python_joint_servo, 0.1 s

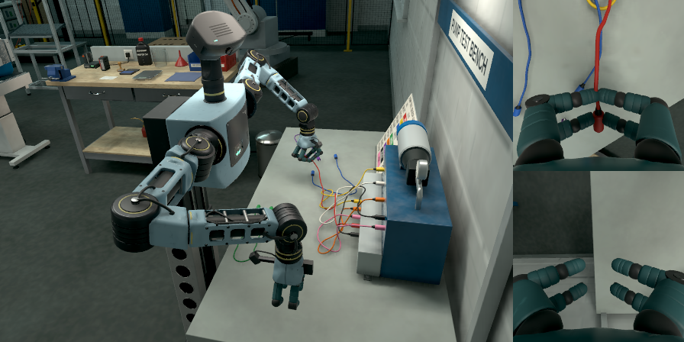R joints 69 98 -79 124 87 -80 -62, 344 -400 184, 0 0 -100, 1 100 0, 29, tips 19 -22 109, 19 23 109, -19 23 109, -19 -23 109. L joints 54 109 -89 130 76 -56 68, 262 423 94, 1 0 -100, -73 -68 -1, 0, tips 19 5 107, 19 -6 107, -19 -12 108, -19 12 108. Torso joints 811. Base. Camera 483 -1048 917, -25 83 -50, 96 26 -6
right.servo_j([1.205, 1.702, -1.377, 2.169, 1.511, -1.404, -1.084])
right.gripper.move(0.029)
right.move_thumb(0.019, -0.022, 0.109)
right.move_index(0.019, 0.023, 0.109)
right.move_middle(-0.019, 0.023, 0.109)
right.move_ring(-0.019, -0.023, 0.109)
left.servo_j([0.934, 1.902, -1.555, 2.263, 1.326, -0.982, 1.182])
left.gripper.move(0.000)
left.move_thumb(0.019, 0.005, 0.107)
left.move_index(0.019, -0.006, 0.107)
left.move_middle(-0.019, -0.012, 0.108)
left.move_ring(-0.019, 0.012, 0.108)
torso.move(0.811)
base.move(0.000, 0.000, 0.000)

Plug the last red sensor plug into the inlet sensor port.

right.servo_j([1.205, 1.703, -1.377, 2.170, 1.511, -1.403, -1.084])
left.servo_j([0.942, 1.909, -1.538, 2.275, 1.346, -1.005, 1.181])
left.move_thumb(0.019, -0.006, 0.096)
left.move_index(0.019, 0.011, 0.091)
left.move_middle(-0.019, 0.008, 0.090)
left.move_ring(-0.019, -0.008, 0.090)
